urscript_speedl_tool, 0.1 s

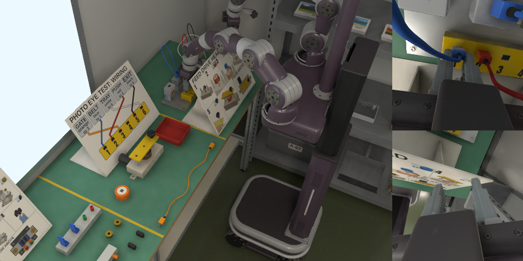R 165 1141 1674, -8 96 26, -6 -26 96, 40. L -23 1381 1571, -7 100 4, 46 0 89, 18. Base. Camera 1456, 1 73 68, 100 -1 0

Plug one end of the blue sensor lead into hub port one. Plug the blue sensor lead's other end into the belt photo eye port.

speedl(in_tool([0.000, 0.000, 0.000, 0.00, 0.00, 0.00]), a=5) # right
rq_move(147) # right
speedl(in_tool([0.006, 0.000, 0.005, 0.01, -0.05, 0.00]), a=5) # left
rq_move(255) # left
set_base([0.000, 0.000, 0.00])
